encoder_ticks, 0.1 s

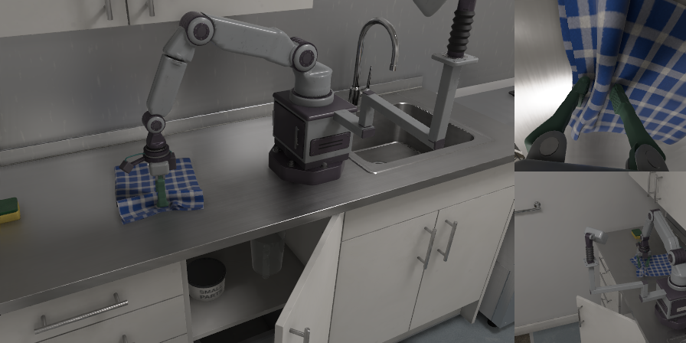R joints -1 66 90 1 23 9, 458 9 929, 1 1 -100, -16 -99 -1, 34. Camera 685 1048 1616, -38 -77 -51, -90 44 1
2038,2803,3066,2061,2315,2151,34

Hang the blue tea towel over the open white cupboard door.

2036,2813,3060,2049,2320,2158,28
